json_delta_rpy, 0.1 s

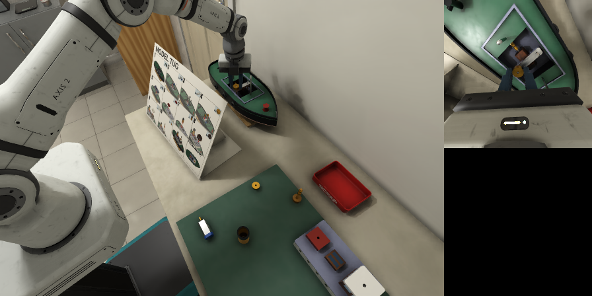R 721 164 106, 0 1 -100, 71 -71 -1, 24. Base. Camera 307 -386 675, 28 50 -82, 79 -60 -10

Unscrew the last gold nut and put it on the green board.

{"arm": {"rotation": {"roll": 0.0, "pitch": 0.0, "yaw": 6.4}, "grip": 0.13}}
